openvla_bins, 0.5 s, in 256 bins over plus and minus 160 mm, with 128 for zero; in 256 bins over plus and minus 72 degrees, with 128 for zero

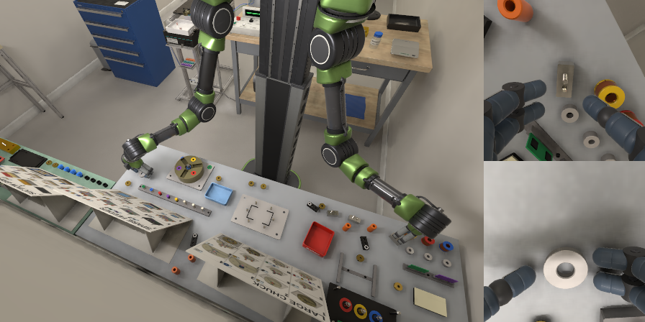R -497 64 1153, 6 58 81, 94 25 -25, 47, tips 0 -32 130, 12 31 131, -12 31 131. L 607 274 858, 4 58 82, 89 -40 24, 34, tips 0 26 146, 12 -25 146, -12 -25 146. Base. Camera 1808, -4 -58 -81

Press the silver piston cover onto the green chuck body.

128 131 132 128 128 128 93 128 128 128 128 128 128 128 128 128 128 128 128 128 128 128 70 128 128 128 128 128 128 128 128 128 128 128 128
